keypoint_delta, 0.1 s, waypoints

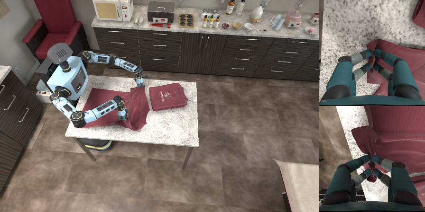R -283 1379 809, 4 100 -8, 18 7 98, 1, tips 19 -11 129, 19 6 128, -19 9 129, -19 -8 129. L -186 1518 1281, 0 100 0, 35 0 -94, 1, tips 19 11 129, 19 -6 127, -19 -7 128, -19 9 128. Base. Camera 1540, 1 83 56, 100 -1 0

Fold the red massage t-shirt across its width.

R509500550503500504501500496t500516492i500477486m500474484r500526484 L500499500498500503501500495t500484492i500523486m500525485r500475485 B501500500
